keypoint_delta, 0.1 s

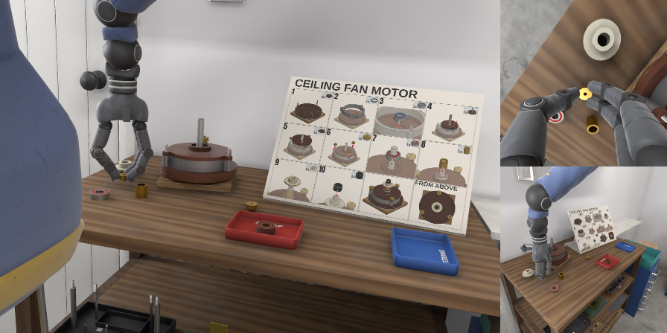R -268 313 1040, 0 100 0, 91 0 42, 11, tips 0 -18 176, 15 16 177, -15 16 178. Base. Camera 350, 2 26 96, 100 -7 0

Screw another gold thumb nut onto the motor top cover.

R505459502511501506490500497t500511496i500493497m500492497 B500500500
